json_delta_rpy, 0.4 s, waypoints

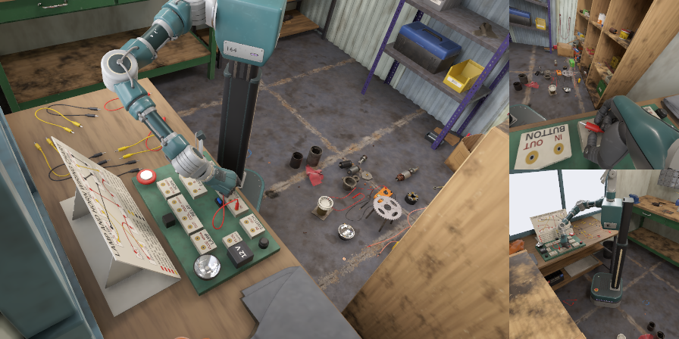R 431 58 819, -31 -4 -95, -14 99 0, 10, tips 17 29 106, 17 64 108, 7 43 74, -10 40 66, -21 39 60. Base. Camera 1211 182 1791, -67 -3 -74, -19 97 14

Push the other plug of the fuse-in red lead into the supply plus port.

{"arm": {"position": {"x": 1.3, "y": -0.3, "z": 1.0}, "rotation": {"roll": -1.9, "pitch": 11.3, "yaw": -0.1}, "thumb": {"thumb_x": 0.0, "thumb_y": 0.3, "thumb_z": 0.8}, "index": {"index_x": -0.1, "index_y": -0.1, "index_z": -0.1}, "middle": {"middle_x": 0.0, "middle_y": 0.1, "middle_z": 0.2}, "ring": {"ring_x": -0.1, "ring_y": 0.0, "ring_z": -0.2}, "little": {"little_x": 0.3, "little_y": -0.1, "little_z": 0.1}}}
